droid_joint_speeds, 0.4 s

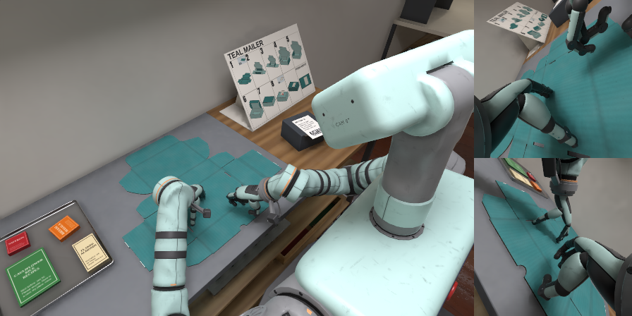R joints 34 27 -48 136 47 -120 91, 383 -43 884, 13 5 -99, 94 30 14, 22, tips 13 16 90, 14 64 91, 5 36 63. L joints 39 17 -24 104 70 -100 21, 490 36 864, 1 -2 -100, -58 82 -2, 81, tips 13 10 103, 18 -90 104, 4 -90 105. Torso joints 235. Base. Camera 20 331 1575, 52 -51 -68, -70 -72 0

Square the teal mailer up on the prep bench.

[0.00, 0.00, 0.00, 0.00, 0.00, 0.01, 0.00, 0.72, 0.000, 0.000, 0.000, 0.000, 0.000, 0.000, 0.000, 0.000, 0.000, -0.02, -0.01, -0.01, -0.02, -0.03, 0.04, -0.04, 0.00, 0.000, 0.000, 0.000, 0.000, 0.000, 0.000, 0.000, 0.000, 0.000, 0.000, 0.000, 0.000, 0.000]
